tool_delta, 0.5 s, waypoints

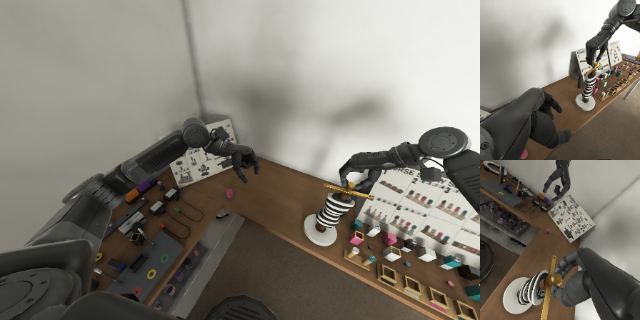R 366 408 341, 0 100 0, -82 0 57, 19, tips 15 29 123, 23 64 125, 7 61 126, -10 43 56, -22 42 51. L 35 390 364, 38 84 -39, -72 0 -69, 23, tips 15 -21 125, 15 -73 126, 6 -43 74, -10 -40 66, -21 -39 60. Base. Head 15 42. Camera 1496, 0 66 75, 100 0 0

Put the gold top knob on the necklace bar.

R500499502500500500485t502518494i498488496m500495497r500500500l501499501 L500500500500500500501t500500500i500501500m500500500r500500500l500500500 B500500500 E501500
